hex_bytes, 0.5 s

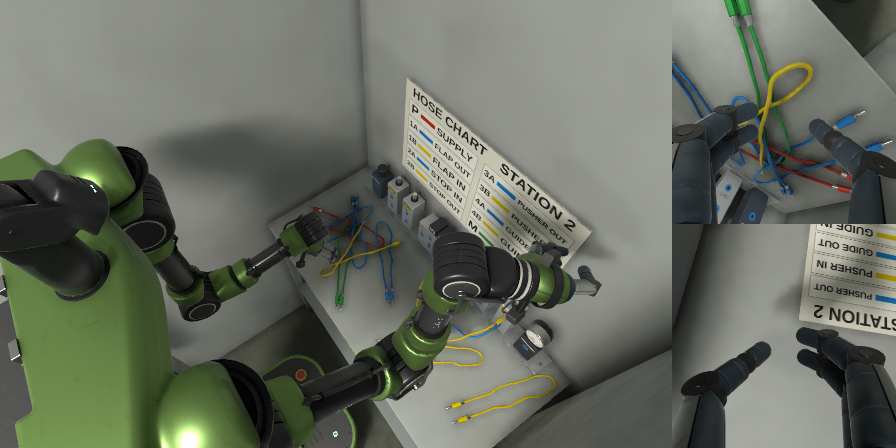R 316 659 306, 69 57 45, -65 21 73, 24, tips 0 -21 145, 12 20 147, -12 20 147. L -159 1187 619, 28 96 6, -89 24 38, 47, tips 0 32 145, 12 -32 146, -12 -32 146. Base. Camera 1277, -8 85 52, 100 10 0

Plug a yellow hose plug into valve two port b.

7FF801804800800800CFB8008008008008008008008008004917198A368A993B8BB548007D47FF8008247FE8008247FE800800800
